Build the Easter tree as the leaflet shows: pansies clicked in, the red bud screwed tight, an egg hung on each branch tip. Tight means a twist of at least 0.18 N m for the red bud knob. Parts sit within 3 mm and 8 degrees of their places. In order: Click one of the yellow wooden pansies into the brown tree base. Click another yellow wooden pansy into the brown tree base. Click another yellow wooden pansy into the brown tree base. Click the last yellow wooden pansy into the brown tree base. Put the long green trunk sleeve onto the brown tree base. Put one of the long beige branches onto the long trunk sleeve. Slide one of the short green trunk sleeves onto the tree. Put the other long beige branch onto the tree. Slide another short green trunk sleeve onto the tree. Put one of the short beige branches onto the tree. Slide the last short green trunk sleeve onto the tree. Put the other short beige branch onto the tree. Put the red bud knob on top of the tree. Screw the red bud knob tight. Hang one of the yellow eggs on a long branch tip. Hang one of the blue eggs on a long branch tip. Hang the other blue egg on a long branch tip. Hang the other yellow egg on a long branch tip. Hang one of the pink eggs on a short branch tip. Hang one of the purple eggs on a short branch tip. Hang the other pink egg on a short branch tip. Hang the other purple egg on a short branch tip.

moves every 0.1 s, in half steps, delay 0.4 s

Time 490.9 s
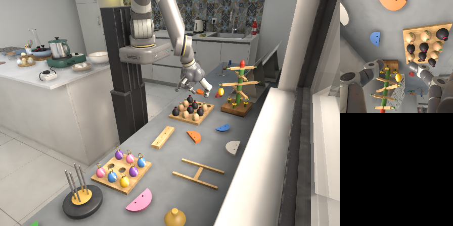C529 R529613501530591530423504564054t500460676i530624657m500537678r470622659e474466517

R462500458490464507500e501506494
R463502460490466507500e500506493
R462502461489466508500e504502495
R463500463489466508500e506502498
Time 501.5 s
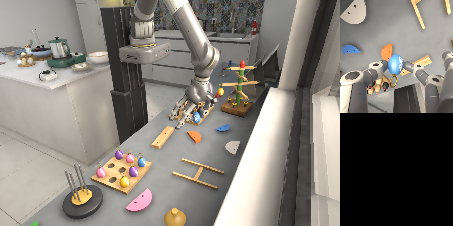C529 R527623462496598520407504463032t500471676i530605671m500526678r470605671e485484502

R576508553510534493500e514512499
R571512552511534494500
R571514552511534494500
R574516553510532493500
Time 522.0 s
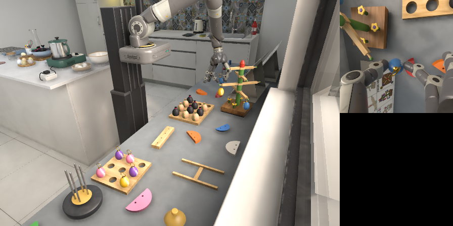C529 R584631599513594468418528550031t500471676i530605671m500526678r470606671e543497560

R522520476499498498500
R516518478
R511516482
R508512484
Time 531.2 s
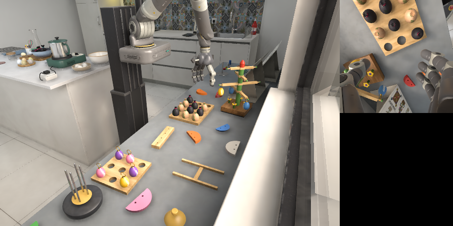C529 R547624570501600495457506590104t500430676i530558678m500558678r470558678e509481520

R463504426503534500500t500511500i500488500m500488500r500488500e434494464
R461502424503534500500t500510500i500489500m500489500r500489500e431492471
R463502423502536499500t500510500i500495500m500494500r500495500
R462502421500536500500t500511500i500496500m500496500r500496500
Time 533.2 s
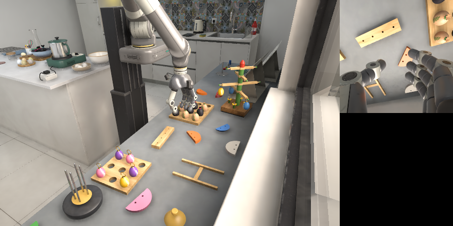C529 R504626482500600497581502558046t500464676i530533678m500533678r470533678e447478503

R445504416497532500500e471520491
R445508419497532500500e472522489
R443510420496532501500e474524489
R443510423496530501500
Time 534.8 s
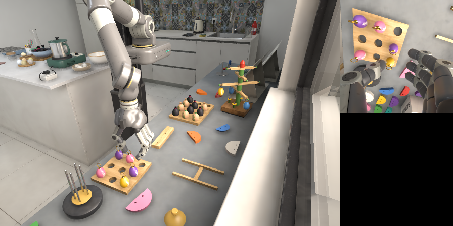C529 R454633413497600492596500470046t500464676i530533678m500533678r470533678e426505492

R491528482
R494520489
R495514494
hold
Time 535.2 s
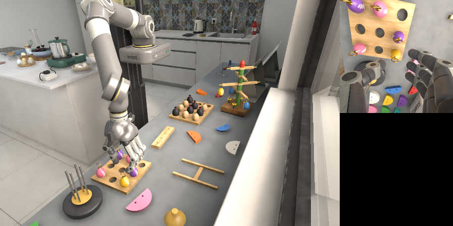C529 R449640405497600492594500466046t500464676i530533678m500533678r470533678e427514488

hold
hold
R500504500
R500510500
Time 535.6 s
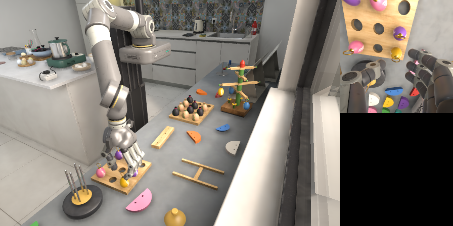C529 R447643403497600492594500465046t500464676i530533678m500533678r470533678e427517487

R500518500
R500524500
R499532498
R497538500e496530495
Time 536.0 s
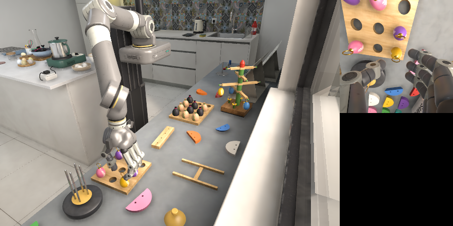C529 R448644403497600491594500465046t500464676i530533678m500533678r470533678e427518487

R498538501
R500532500
R502524499
R501518502
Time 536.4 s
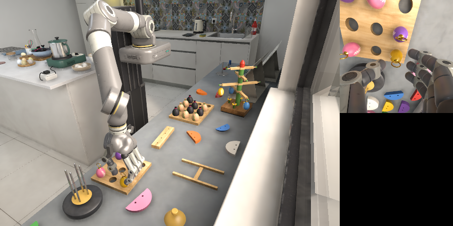C529 R447651403497600492594500466046t500464676i530533678m500533678r470533678e428523486

R500512503
R498508501
hold
hold
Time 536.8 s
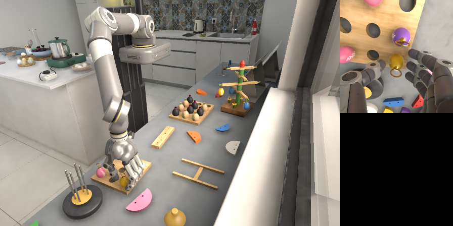C529 R447657403497600492594500465046t500464676i530533678m500533678r470533678e428528485

hold
Rt500504500i500496500m500496500r500496500
Rt500505500i500495500m500495500r500495500
Rt500505500i500495500m500495500r500495500
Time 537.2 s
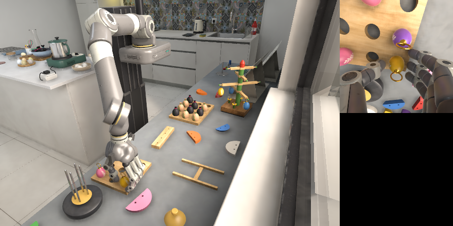C529 R447658403497600491594500466046t500464676i530533678m500533678r470533678e428528485

Rt500505500i500495500m500495500r500495500
Rt500501500i500499500m500499500r500499500
Rt500504499i500498500m500498500r500498500
hold
Rt500504499i500498499m500498499r500498499
Rm500497499
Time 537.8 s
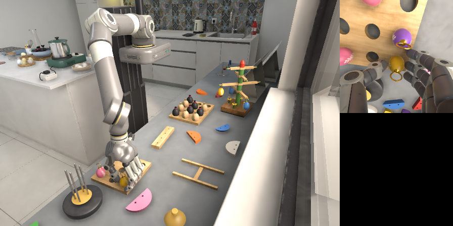C529 R447658403497600491594500466035t500470676i530528678m500528678r470528678e428528485

hold
hold
R501492502
R501480502
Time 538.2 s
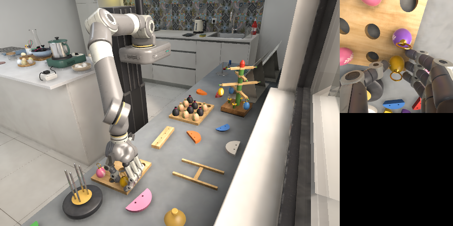C529 R447658403497600491594500466033t500471675i530526678m500528678r470526678e428528485

R500466500
R500454500
R500438500
R504428505e489450516
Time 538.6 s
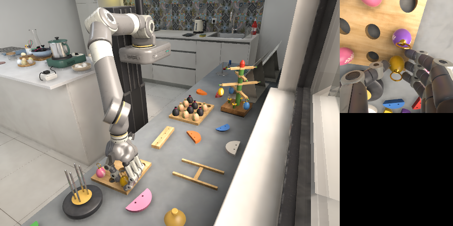C529 R447656403497600491594500466033t500472675i530525677m500528678r470525677e428527485

R515420517500502500500
R533422531500506500500
R550434545499508498500
R563448558500510497500
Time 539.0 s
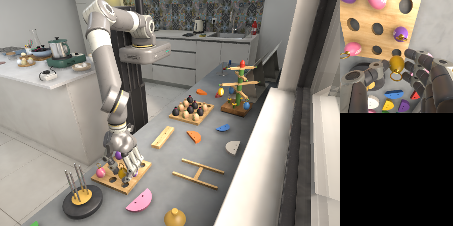C529 R448643404497600491594500466033t500472675i530525677m500528678r470525677e427517487

R563456563500512497500
R562460564499512498500e520440527
R563460563499512498500e522444526
R565460561500512497500e526448525
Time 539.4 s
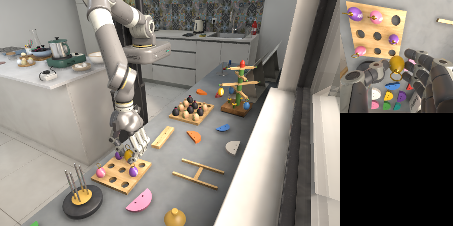C529 R458628413497599490592498460033t500472675i530525677m500528678r470525677e429500493

R567458560500512497500e530448527
R568460562499510498500e534450529
R568458562499510498500e535452531
R569458566500512497500e534454532
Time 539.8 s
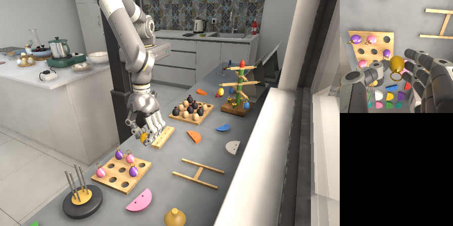C529 R474618428498599488587496451033t500472675i530525677m500528678r470525677e434487499

R567458565500512497500e535456534
R565458561500510500500e536458535
R565458561500510500500e534462537
R569458563499512498500e535464537
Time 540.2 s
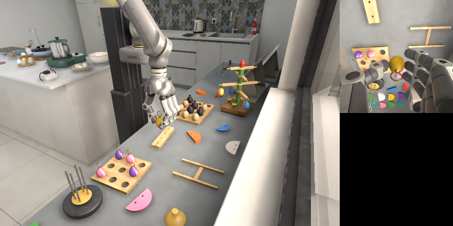C529 R487610440498599487583494444033t500472675i530525677m500528678r470525677e442475506

R569460563499512498500
R568464562500512497500
R568466562500512497500
R568466562499512498500
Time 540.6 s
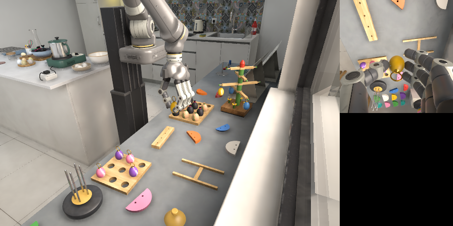C529 R504600456497599485577493437033t500472675i530525677m500528678r470525677e450466515

R566468563499512498500
R568470562499512496500e527482530
R569472563499512496500e528488524
R572474564499512498500e532490523
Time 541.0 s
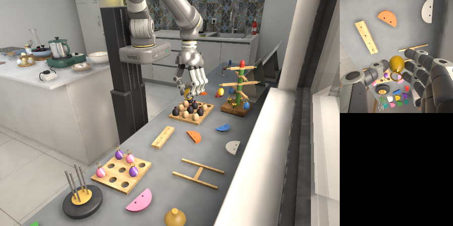C529 R517593467498599485571491430033t500472675i530525677m500528678r470525677e459460523

R576476563499512498500e536494518
R577478560498512497500e536496515
R574480560498512497500
R573482558499512496500
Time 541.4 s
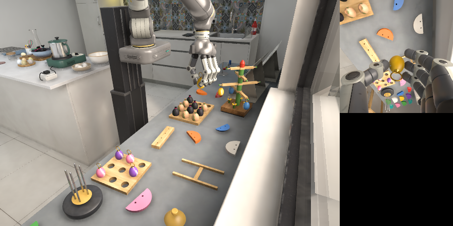C529 R533587481498599483564489424033t500472675i530525677m500528678r470525677e466457529

R578486559499512496500
R581490559499514498500
R581490559498514497500
R578490562499512496500e546514501
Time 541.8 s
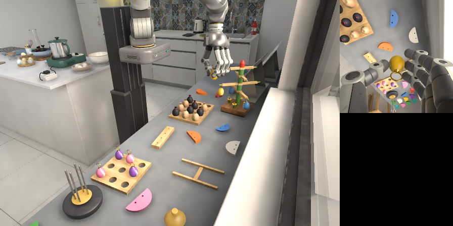C529 R550582494499598482556486418033t500472675i530525677m500528678r470525677e475456533

R576488563499512496500e547516500
R575486561498512497500e552516506
R578486562498512497500e556518511
R579488563498512497500e557522513
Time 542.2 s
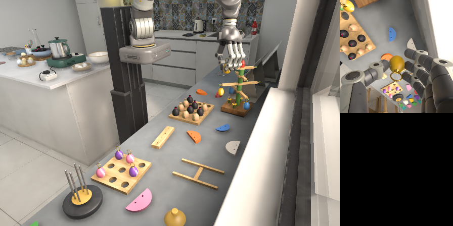C529 R570579509499598481546484413033t500472675i530525677m500528678r470525677e486459533

R580486561496512495500e559524516
R578486559498514494500e559526519
R578488559499514496500e561528519
R578492562498512497500e565532524
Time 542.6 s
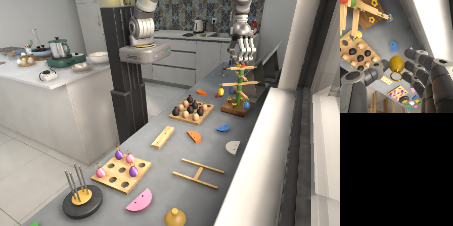C529 R585577521498598479538481409033t500472675i530525677m500528678r470525677e499463535

R578502562498510497500e567538527
R576510563498510497500e567544530
R574518560498508497500
R572524557498506497500
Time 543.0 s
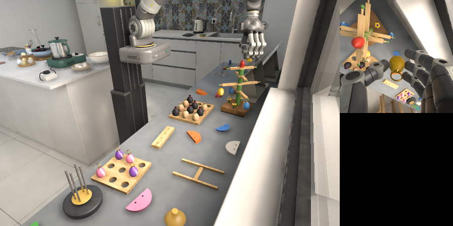C529 R603574534499598478528479406033t500472675i530525677m500528678r470525677e513470539

R569532556499504496500
R566540553499504496500
R558552542
R548562532499502498500
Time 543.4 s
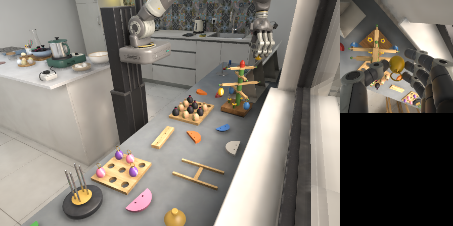C529 R619578547498597477521478405032t500472675i530525677m500528678r470525677e528480547

R535566514e537560513
R524564505
R514560499502498499500
R512554499m500496499
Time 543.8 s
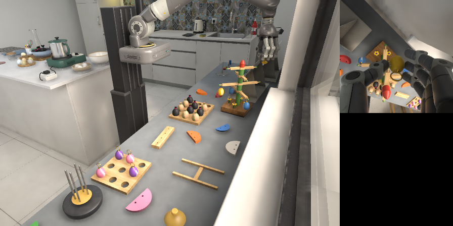C529 R634591557498597476518477404032t500472675i530525677m500528678r470525677e540494555

R508546501502500499500
R502540503
R501532502500500500500
R501524502
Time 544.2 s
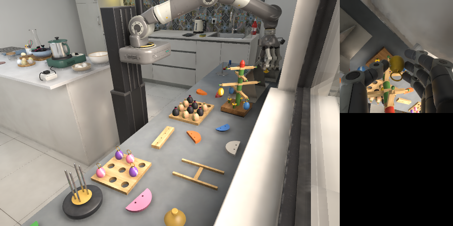C529 R637603557498597477518477404032t500472675i530525677m500527678r470525677e546505556

R501516502
R501512502
hold
hold
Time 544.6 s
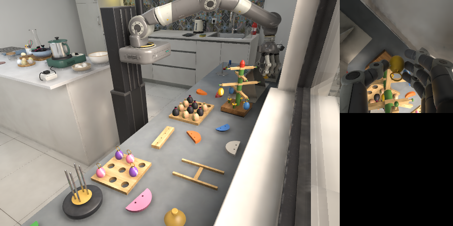C529 R637610558498597477518478404032t500472675i530525677m500527678r470525677e548509556

hold
R499502498
R500506497501500502500
R500512497
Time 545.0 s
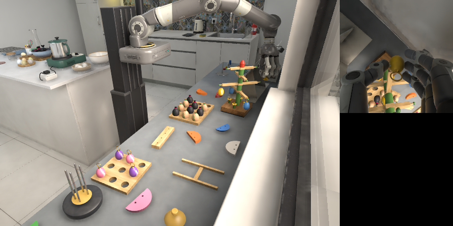C529 R638612558498597477518478404032t500472675i530525677m500527678r470525677e548510556

R500516500
R498520501
R500524500501500502500
R500526500502500503500
R500526500502500503500
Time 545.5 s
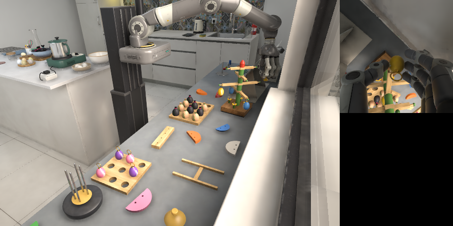C529 R638614558497597477518478404032t500472675i530525677m500527678r470525677e548512556

R497528500501500504500
R498526497501500504500
R493526498502500506500
R490522497500500507500
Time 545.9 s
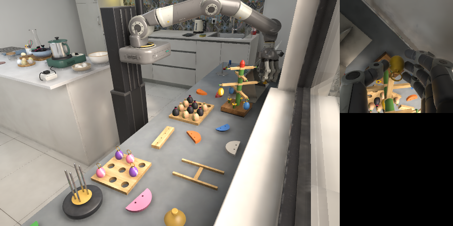C529 R638619558495598478519480404032t500472675i530525677m500527678r470525677e550517557

R490520497500500507500
R492516496500500507500
R489514496500502507500
R489510496500502507500
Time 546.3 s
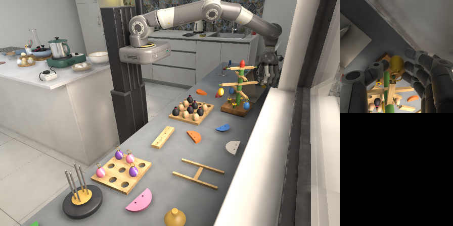C529 R637625558491597479519481404032t500472675i530525677m500527678r470525677e551522558

R492506496
R493506498500500503500
R496504498500500503500
R499502498
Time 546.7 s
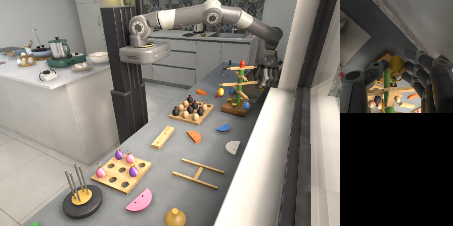C529 R634628557486597480520483403032t500472675i530525677m500527678r470525677e552526559

hold
hold
hold
R496502501500500503500e499508496
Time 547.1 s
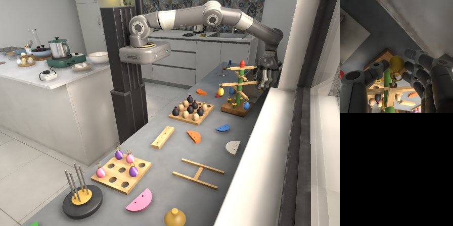C529 R633629556483597480520483403032t500472675i530525677m500527678r470525677e553527560

R491502504
R488502501499502506500
R489498498498502507500
R487500499498502507500
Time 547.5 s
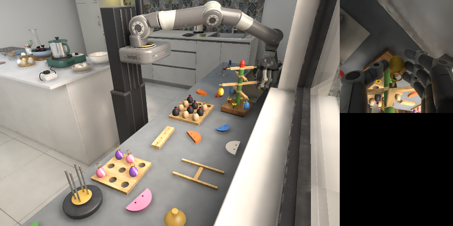C529 R632630557482596480520483403032t500472675i530525677m500527678r470525677e553528559

R487500499498502507500
R486500498497502510500
R486500498496500508500
R489500498498500507500
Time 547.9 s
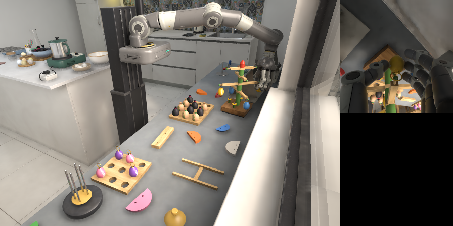C529 R630630557478595479520483403032t500472675i530525677m500527678r470525677e553529560

R490500497496502505500
R493504498498500504500
R496506501500500503500
hold
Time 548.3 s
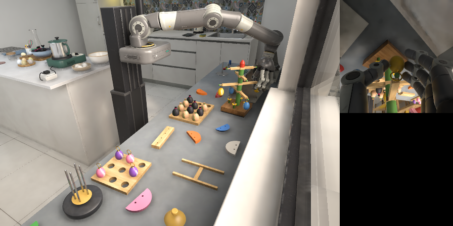C529 R627630556473593477520482404032t500472675i530525677m500527678r470525677e554531562

R497504500
hold
R500502500
hold
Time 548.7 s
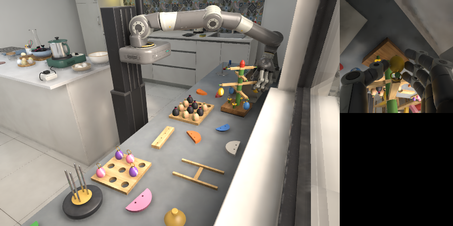C529 R626631556471593476520482404032t500472675i530525677m500527678r470525677e554533563

hold
Rt500501500m500498499
Rm500499500
Rt500499500i500501500m500501500r500501500
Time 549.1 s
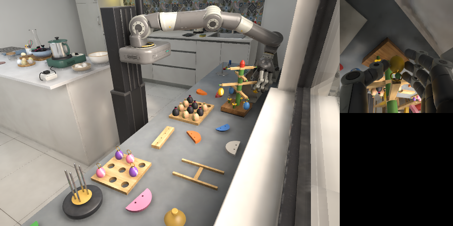C529 R626631556471593476520482404032t500472675i530525677m500527678r470525677e554533563

Rt500498500i500503500m500502500r500503500
Rt500496500i500504500m500504500r500504500
Rt500495500i500505500m500505500r500505500
Rt500489500i500510500m500509500r500510500
Ri500509501m500508500r500509501
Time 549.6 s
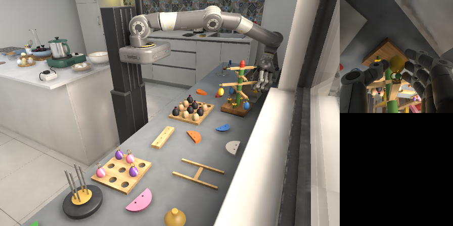C529 R626631556471593476520482404034t500471675i530526677m500528678r470526677e554533563

Ri500508501r500508501
hold
hold
hold
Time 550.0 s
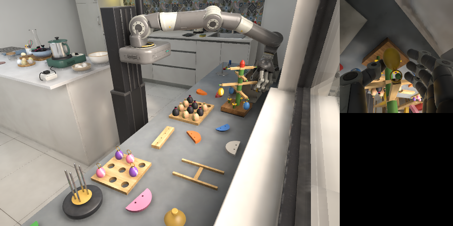C529 R626631556471593476520482404050t500463676i530535677m500536678r470535677e554533563

hold
hold
hold
hold
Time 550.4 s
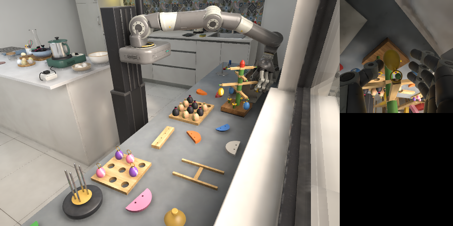C529 R626631556471593476520482404056t500459675i530539678m500539678r470539678e554533563

hold
hold
hold
hold
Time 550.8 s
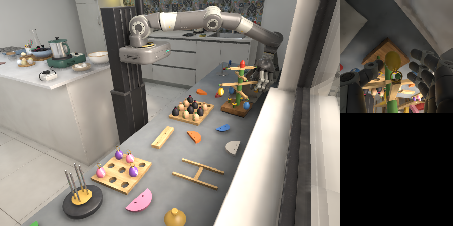C529 R626631556471593476520482404056t500459675i530539678m500539678r470539678e554533563

hold
hold
hold
hold
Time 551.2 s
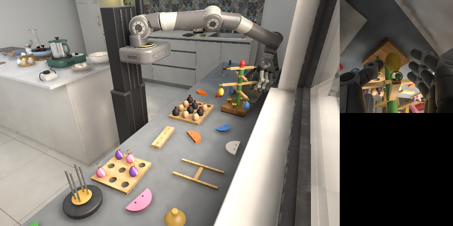C529 R626631556471593476520482404056t500459675i530539678m500539678r470539678e554533563

hold
hold
hold
hold
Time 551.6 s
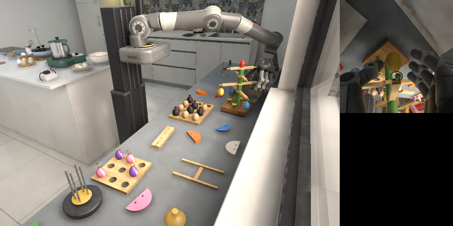C529 R626631556471593476520482404056t500459675i530539678m500539678r470539678e554533563

R501500502500498497500
R505502504504498495500
R506502505505498494500
R505502504505498494500
R505500504505498494500
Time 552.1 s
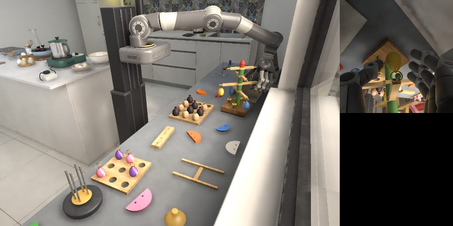C529 R626631556471593476520482404056t500459675i530539678m500539678r470539678e554532563

R504500505504498495500
R502500503502500496500
hold
R502498499
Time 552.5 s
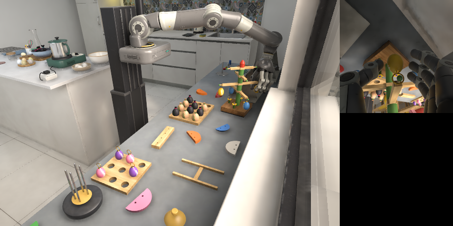C529 R628632557476595479521484404056t500459675i530539678m500539678r470539678e553529560

hold
hold
Rt500504500i500496500m500496500r500496500
Rt500511500i500488500m500488500r500488500
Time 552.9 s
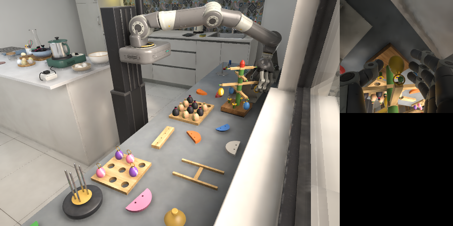C529 R628632558478595480521485403056t500459675i530539678m500539678r470539678e553528559

Rt500511500i500488500r500488500
Rt500501500i500499500m500499500r500499500
Rt500504499i500498499m500499499r500498499
Rt500503500i500497500m500497500r500497500
hold
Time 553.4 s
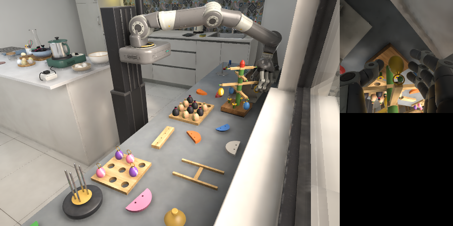C529 R628632558478595480521485403045t500464676i530533678m500533678r470533678e553528559

Rt500504500
Rt500501500i500499500m500499500r500499500
Rt500503499i500499499r500499499
hold
